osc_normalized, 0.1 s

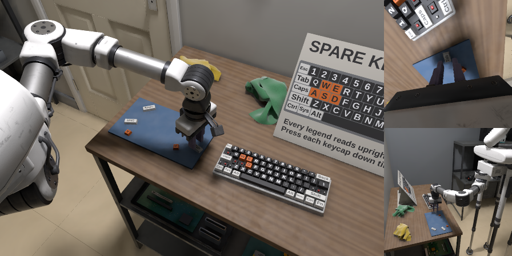R 622 -121 864, 1 7 -100, -97 24 0, 22. Base. Camera 131 -406 1571, 56 34 -75, 46 -88 -5

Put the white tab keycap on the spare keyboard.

[0.000, 0.000, 0.000, 0.000, 0.000, 0.000, 0.60, 0.000, 0.000, 0.000]
